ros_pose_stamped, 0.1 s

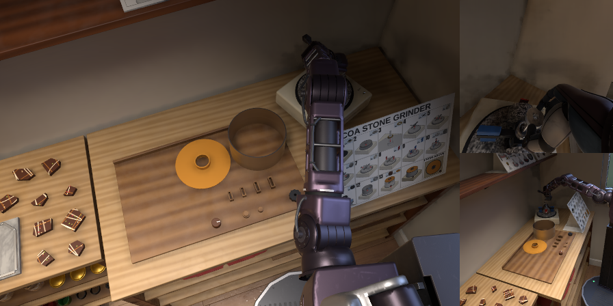R -116 -769 207, 2 -30 -96, -99 -16 3, 16, tips 14 19 91, 14 57 92, 5 38 55, -8 36 48, -19 35 43. Base. Camera 221 22 1156, 2 -47 -88, -99 8 -7
pose: {position: {x: -0.1164, y: -0.7686, z: 0.2073}, orientation: {x: 0.754, y: -0.640, z: 0.104, w: 0.108}}
gripper: {position: 0.0162}
thumb: {thumb_x: 0.0145, thumb_y: 0.0189, thumb_z: 0.0906}
index: {index_x: 0.0141, index_y: 0.0575, index_z: 0.0921}
middle: {middle_x: 0.0050, middle_y: 0.0379, middle_z: 0.0545}
ring: {ring_x: -0.0084, ring_y: 0.0360, ring_z: 0.0479}
little: {little_x: -0.0187, little_y: 0.0351, little_z: 0.0435}
base: {forward: 0.0000, left: 0.0000, turn_left: 0.000}

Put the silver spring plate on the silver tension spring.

pose: {position: {x: -0.1175, y: -0.7728, z: 0.1941}, orientation: {x: 0.754, y: -0.639, z: 0.103, w: 0.111}}
gripper: {position: 0.0007}
thumb: {thumb_x: 0.0145, thumb_y: 0.0229, thumb_z: 0.0886}
index: {index_x: 0.0151, index_y: 0.0505, index_z: 0.0901}
middle: {middle_x: 0.0050, middle_y: 0.0378, middle_z: 0.0540}
ring: {ring_x: -0.0089, ring_y: 0.0355, ring_z: 0.0475}
little: {little_x: -0.0184, little_y: 0.0351, little_z: 0.0435}
base: {forward: -0.0002, left: 0.0000, turn_left: 0.000}
